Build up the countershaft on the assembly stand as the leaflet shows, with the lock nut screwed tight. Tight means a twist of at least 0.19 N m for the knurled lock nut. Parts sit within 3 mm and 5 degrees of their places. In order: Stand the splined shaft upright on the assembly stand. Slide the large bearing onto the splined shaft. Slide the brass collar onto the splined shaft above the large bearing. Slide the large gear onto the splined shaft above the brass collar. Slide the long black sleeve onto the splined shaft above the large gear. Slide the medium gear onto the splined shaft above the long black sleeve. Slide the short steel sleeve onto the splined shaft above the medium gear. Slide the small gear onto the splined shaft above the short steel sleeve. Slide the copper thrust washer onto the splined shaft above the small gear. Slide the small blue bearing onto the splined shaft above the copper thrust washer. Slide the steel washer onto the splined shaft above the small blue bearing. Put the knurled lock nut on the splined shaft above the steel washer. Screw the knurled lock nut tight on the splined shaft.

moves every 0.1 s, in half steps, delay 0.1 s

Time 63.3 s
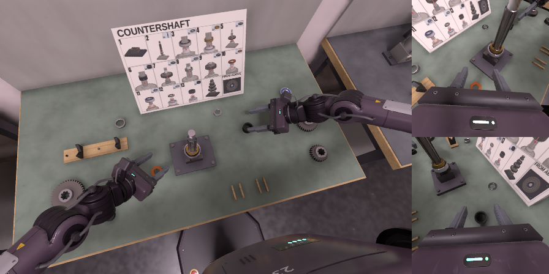C569 R544666334424564511514500599062e646580285 L463658293544564563582501443058e405567193

L418498474500470500500
L418500474500470500504
L414506475500470500500e510472476
L412510475500470500500
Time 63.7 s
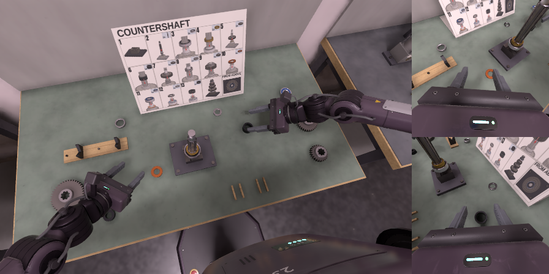C569 R544666334424564511514500599062e646580285 L444658287529564571593500462058e407558187

L410510476502472499500
L411514474500472500503
L414514475500470500500
L418516474500470500500
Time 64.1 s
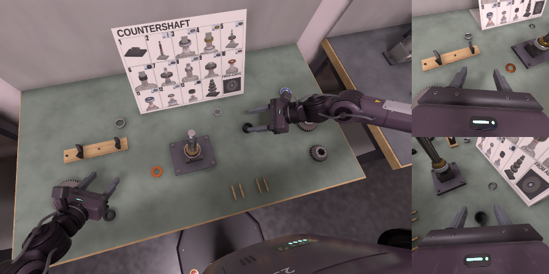C569 R544666334424564511514500599062e646580285 L424661282512564576599500484062e409554185

L416518474501470502500
L415520472501472502503
L415518470500472500500
L417516472500472500500
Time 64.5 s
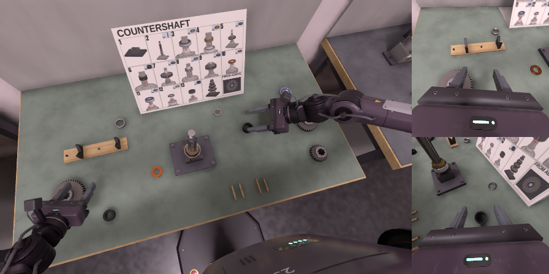C569 R544666334424564511514500599062e646580285 L405665276495564576600500506061e408555185

L433512478500476500500
L454508484500484500500
L475502493501492502500
hold
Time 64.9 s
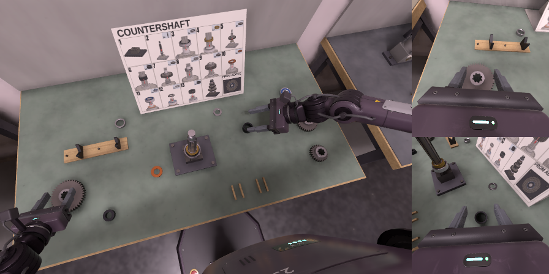C569 R544666334424564511514500599062e646580285 L392668272484564575598500521064e408556186

hold
L504498499500500500500
L502500499
L502506499
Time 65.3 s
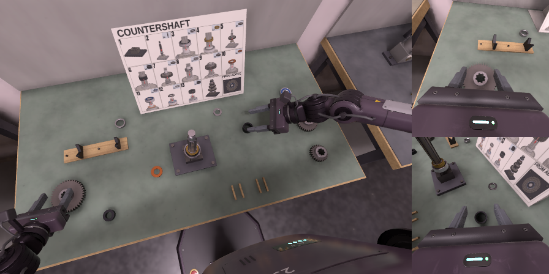C569 R544666334424564511514500599062e646580285 L392668272483564575598500522064e408556186

L504512499500500500503
L504518499
L504522499500500500495
L506524500
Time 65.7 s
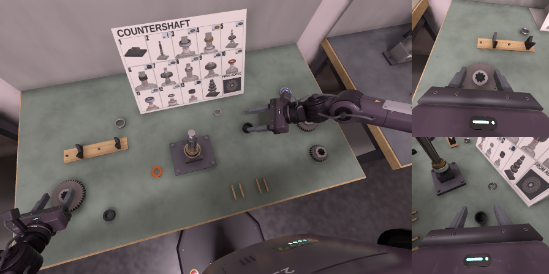C569 R544666334424564511514500599062e646580285 L392671272483564575598500522067e407559188

L504524501
L504518499500498500500
L502512499
hold
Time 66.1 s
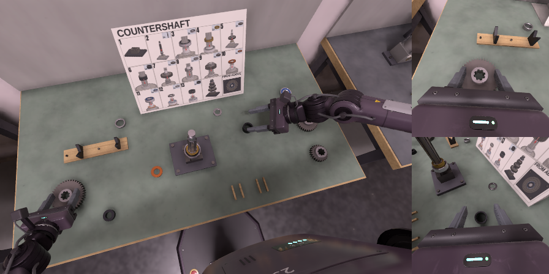C569 R544666334424564511514500599062e646580285 L392676272483564575597500522059e406563189

hold
L501498498
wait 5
L504498499
hold
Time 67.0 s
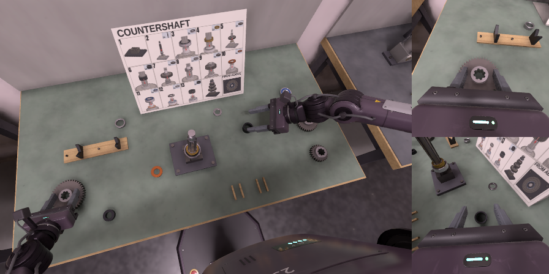C569 R544666334424564511514500599062e646580285 L393677273483564575597500523059e406563190

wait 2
L499498498
L498500499501500502460
L498500499501500502460
L501498498500500500460
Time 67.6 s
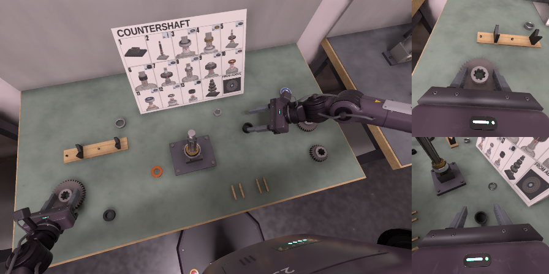C569 R544666334424564511514500599062e646580285 L392677273482564575597500523058e406563190

L501498498500500500460
L502500499500500500460
L502500499500500500490
L502500499500500500490
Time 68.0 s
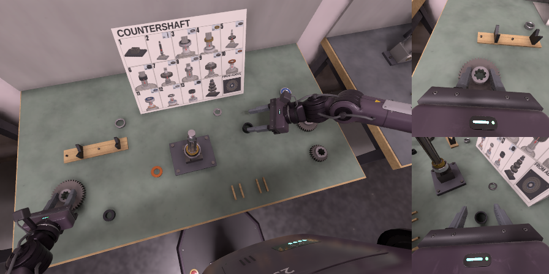C569 R544666334424564511514500599062e646580285 L392677272483564575597500522042e406563190

L502500499500500500490
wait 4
L502488499
L502474501
L502452508502502499500
L508436512502506501500e514464475
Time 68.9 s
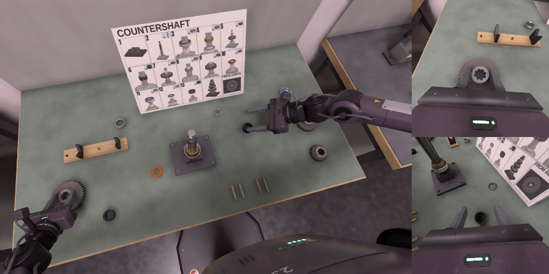C569 R543666334424564511514500599062e646580285 L392674273483565574597500522041e407559188

L527430515502514501500
L545434518502522501500
L555446526502528501500
L561454532502532499500
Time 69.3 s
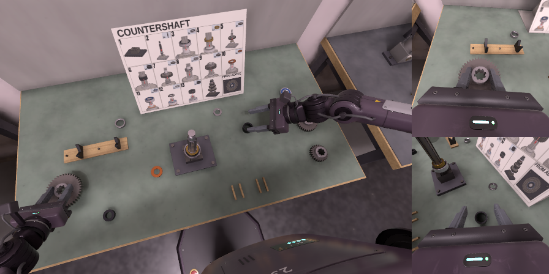C569 R544666334424564511514500599062e646580285 L399661277492565576600500510041e410552183

L564458534502534499500
L567458531502534499500
L572456527502532499500
L576452524502532501500e503500495
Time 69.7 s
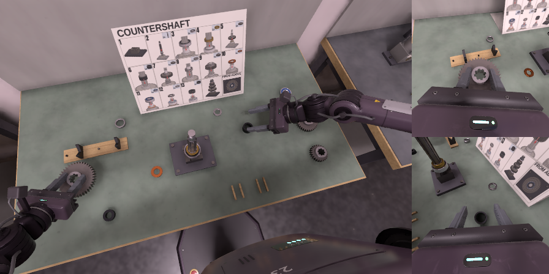C569 R543666334424564511514500599062e646580285 L413653285513565575599499484041e411549183

L577448522502532501500
L577448522502530499500
L576450518500528500500
L576448518502528499500
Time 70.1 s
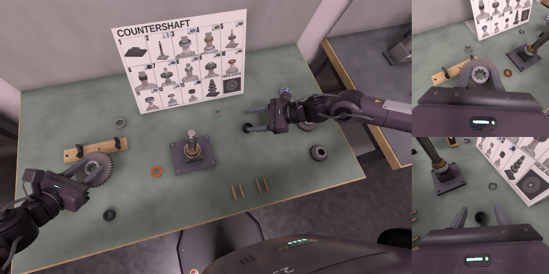C569 R544666334424564511514500599062e646580285 L429644290530565570592500461041e411549182

L575448516502526499500
L575448514502524499500
L575444514502522499500
L575442514502520499500
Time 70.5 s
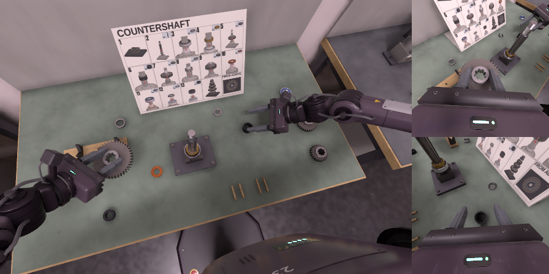C569 R544666334424564511514500599062e646580285 L446633294543565563583500444041e410550183

L572444513502520499500
L572450511502520499500
L572456511502516499500
L572462513501514498500
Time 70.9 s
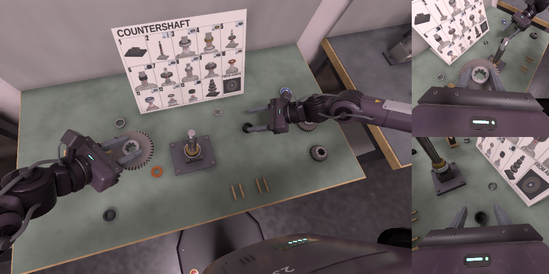C569 R544666334424564511514500599062e646580285 L462622297552565556573500432041e407556188

L569470516501512498500
L570476517502510499500
L566484520502506499500
L564490519
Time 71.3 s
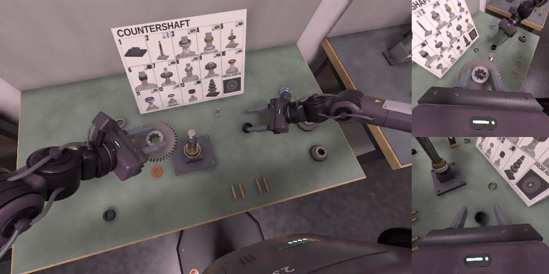C569 R544666334424564511514500599062e646580285 L477617302557564552567500426041e403571200

L562494520
L560496520
L555502517
L548506515
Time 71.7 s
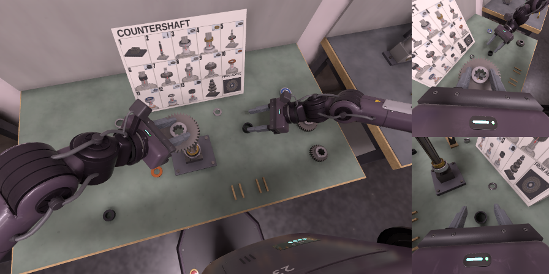C569 R544666334424564511514500599062e646580285 L491618307557564551567500426041e404585216

L529508506
L508506498
L498502494
hold
